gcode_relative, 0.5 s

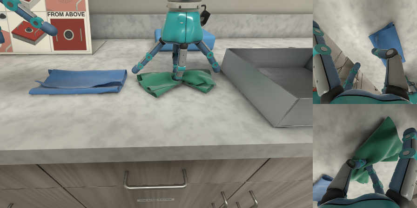R 457 -48 21, 0 0 -100, -100 -5 0, 1, tips 0 -5 123, 94 0 110, 0 9 123, -97 0 107. L 372 254 116, 0 0 -100, 96 27 0, 41, tips 0 30 123, 101 0 104, 0 -25 123, -93 0 111. Base. Head 0 39. Camera 162 0 168, 78 0 -63, 0 -100 0

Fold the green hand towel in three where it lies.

T1 G91 G1 X-0.2 Y0.3 Z-7.1 A0.0 B0.0 C0.0 S0.0
